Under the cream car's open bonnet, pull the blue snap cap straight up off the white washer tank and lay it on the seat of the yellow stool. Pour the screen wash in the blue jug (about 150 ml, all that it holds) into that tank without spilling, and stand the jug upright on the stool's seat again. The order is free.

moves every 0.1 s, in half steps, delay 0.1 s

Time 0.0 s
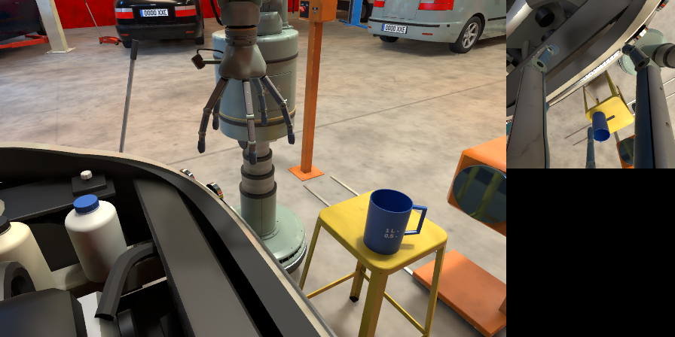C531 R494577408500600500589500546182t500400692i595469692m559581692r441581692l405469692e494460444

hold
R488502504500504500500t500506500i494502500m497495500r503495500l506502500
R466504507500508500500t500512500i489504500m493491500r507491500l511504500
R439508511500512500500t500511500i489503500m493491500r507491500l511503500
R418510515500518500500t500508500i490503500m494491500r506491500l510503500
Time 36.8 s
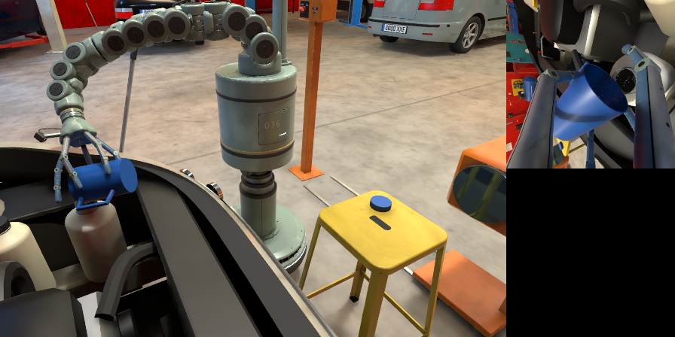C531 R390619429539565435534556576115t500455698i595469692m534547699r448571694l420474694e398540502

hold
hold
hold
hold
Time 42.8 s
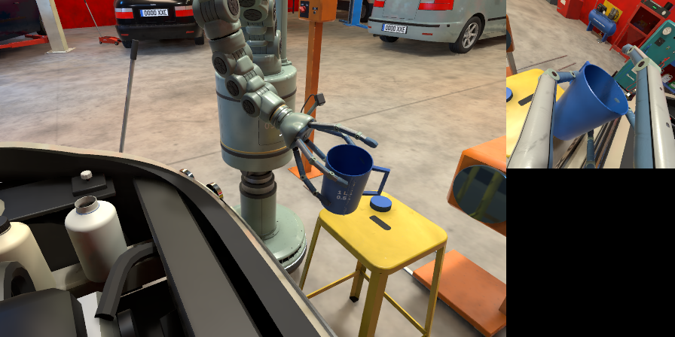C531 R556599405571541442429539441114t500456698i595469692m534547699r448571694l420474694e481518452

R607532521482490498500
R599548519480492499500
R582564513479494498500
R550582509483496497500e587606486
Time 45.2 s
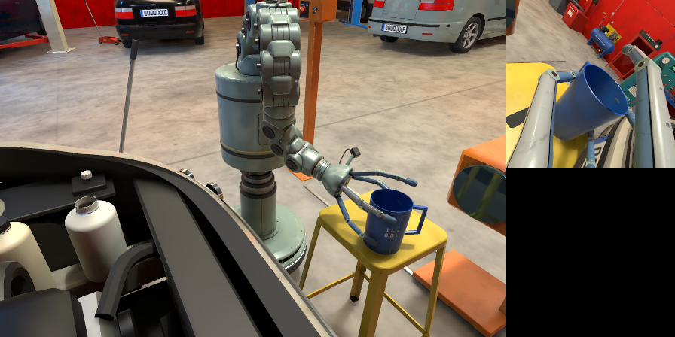C531 R586633410576526440435523428114t500456698i595469692m534547699r448571694l420474694e516563444

R500500500
hold
hold
hold
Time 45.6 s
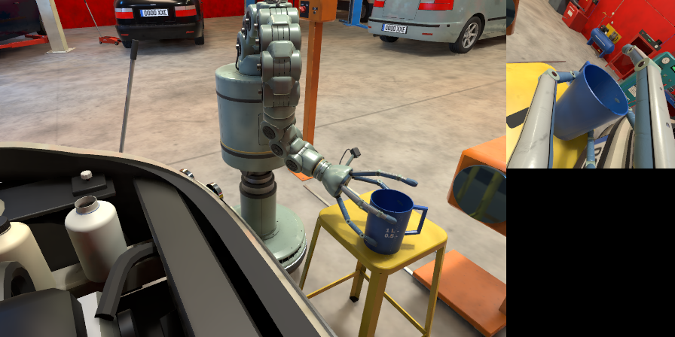C531 R586633410576526440435523428114t500456698i595469692m534547699r448571694l420474694e516563444

hold
hold
hold
hold
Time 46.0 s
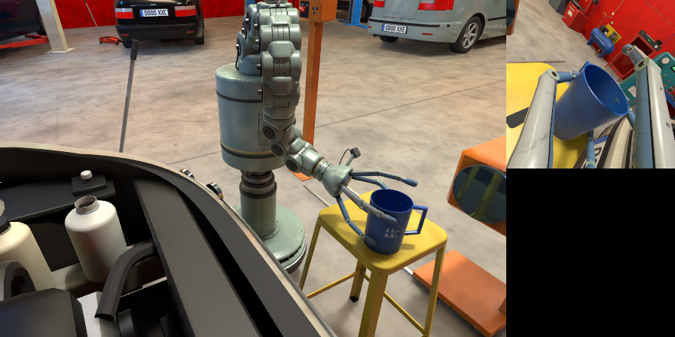C531 R586633410576526440435523428114t500456698i595469692m534547699r448571694l420474694e516563444

hold
hold
Rt500502500m505507500r498502501l495498500
Rt500500502m507510500l497499501
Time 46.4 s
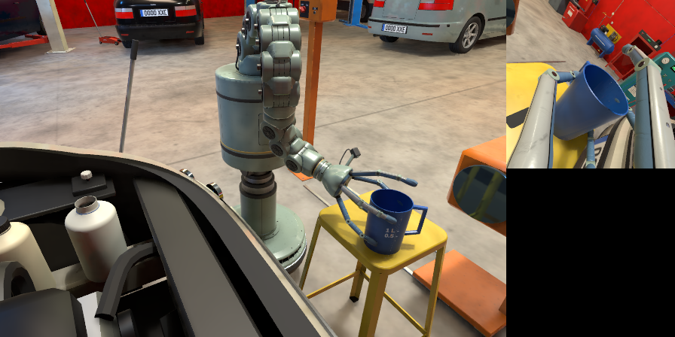C531 R586633410576526440435523428114t500456698i595469692m534547699r448571694l420474694e516563444

Rm511516498r498503500l496499500
Rm510514498r496506499l494498500
Rt500497501r494508498l493498499
Rt500494501m503504500r495507497l493498498
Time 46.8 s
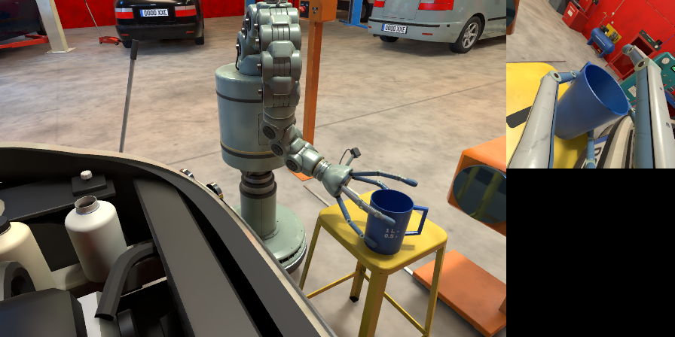C531 R586633410576526440435523428132t500455700i595469692m546563697r445576694l414472695e516563444

Rt500484500m505507499r496506497l491497497
Rt500479498m509512496r498503498l492497497
Rt500479498m511515494
Rt500479496m509512494r500500499l498499498
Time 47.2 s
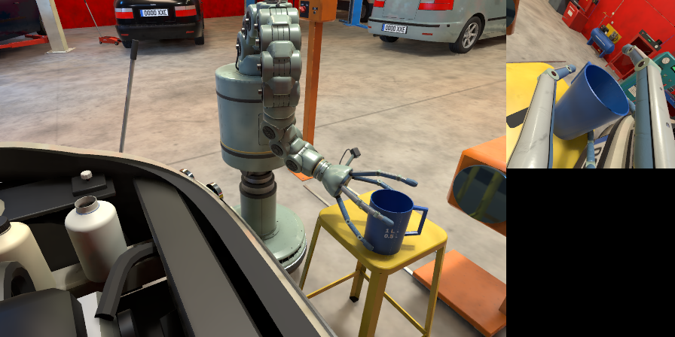C531 R586633410576526440435523428159t500438700i595469692m553573696r439585691l403468692e516563444

Rt500479495
Rt500480494
Rt500484495
R492494506t500488496l499500500
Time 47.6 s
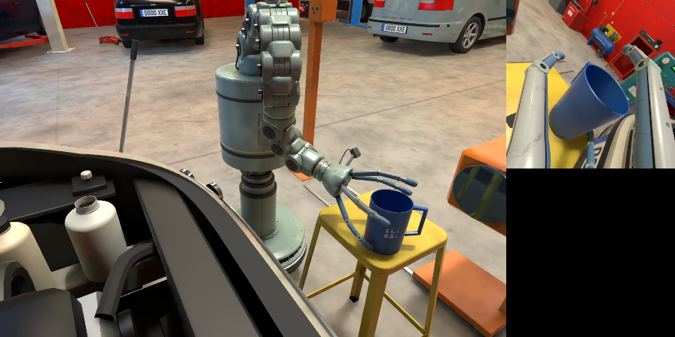C531 R586633410576526440435523428182t500409694i595469692m562585690r439584690l401468690e516563444

R478484518t500492497
R462466529
R454444535
R454428532
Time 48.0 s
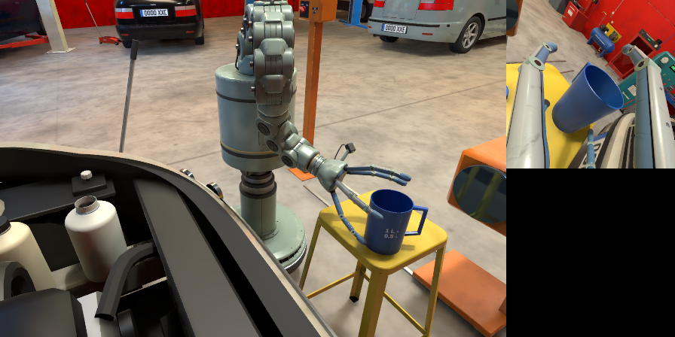C531 R581629414575527440434523428182t500396689i595469692m562585690r439584690l400468690e510561445

R465420527
R477422519
R484430511
R490444507
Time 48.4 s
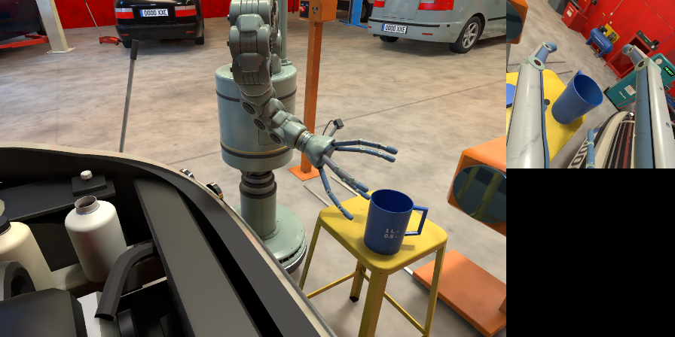C531 R574614420575527440434523429182t500396689i595469692m562585690r439584690l400468690e498547447

R495460503
R496474501
R498488501
Re509500496
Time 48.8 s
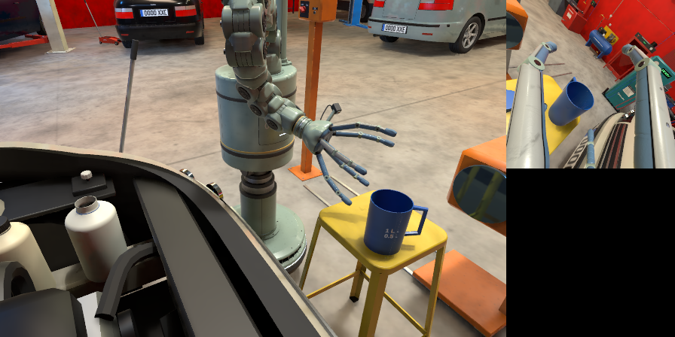C531 R572604421575527440434523428182t500396689i595469692m562585690r439584690l400468690e495538449

hold
hold
hold
hold
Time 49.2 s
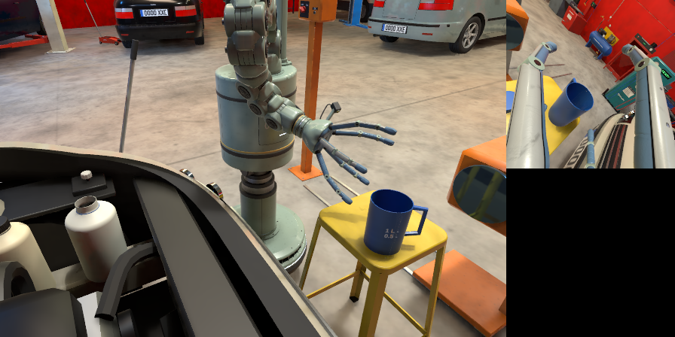C531 R572604421576526440435523428182t500396689i595469692m562585690r439584690l400468690e496538449

hold
hold
hold
hold
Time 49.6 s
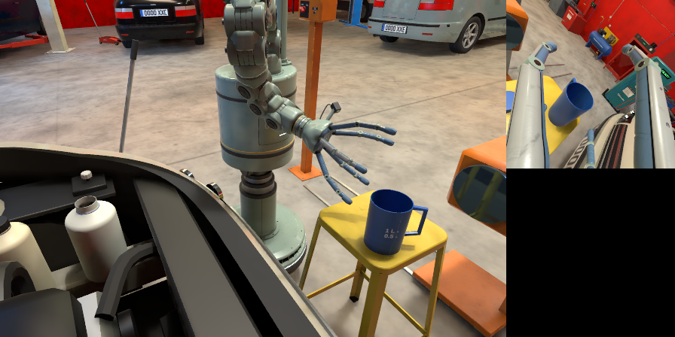C531 R572604421576526440435523428182t500396689i595469692m562585690r439584690l400468690e496538449

hold
hold
hold
hold
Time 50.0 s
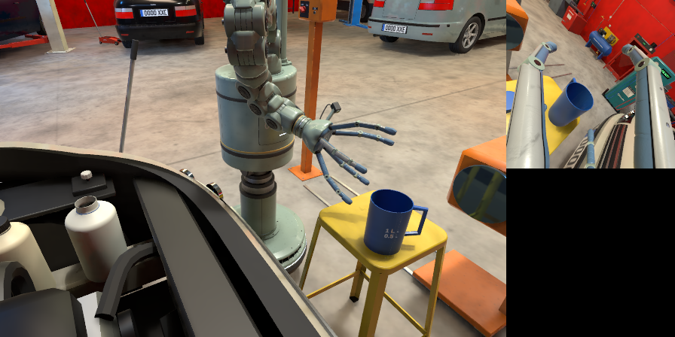C531 R572604421576526440435523428182t500396689i595469692m562585690r439584690l400468690e496538449

hold
hold
hold
hold
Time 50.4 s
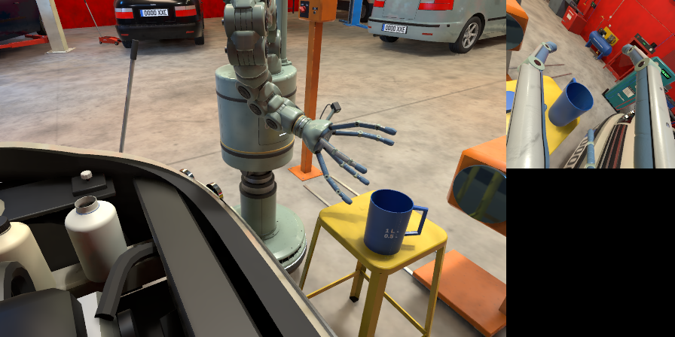C531 R572604421576526440435523428182t500396689i595469692m562585690r439584690l400468690e496538449

done
